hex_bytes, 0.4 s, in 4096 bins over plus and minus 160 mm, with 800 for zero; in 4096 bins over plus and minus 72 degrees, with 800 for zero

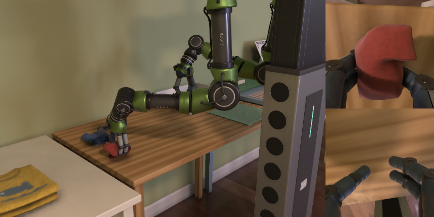R 96 427 1526, 0 100 0, 81 0 59, 27, tips 0 -22 146, 12 21 146, -12 21 146. L -181 565 1201, 0 100 0, -64 0 77, 5, tips 0 10 144, 12 -12 146, -12 -12 146. Base. Camera 589, 0 31 95, 100 1 0

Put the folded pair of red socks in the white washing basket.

800800800800800800C8E80080080080080080080080080073F8D850480080189DFFF800800800800800800800800800800800800
